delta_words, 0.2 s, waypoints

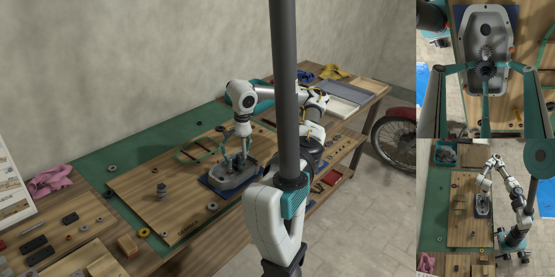R 142 801 1012, 0 100 0, -25 0 97, 49, tips 0 -31 199, 27 15 199, -27 16 199. Base. Camera 872, 2 56 83, 100 -3 0

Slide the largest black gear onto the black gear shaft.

R right 1 near 1 cw 1 close 15t500519495i476483491m525484491 B500500500
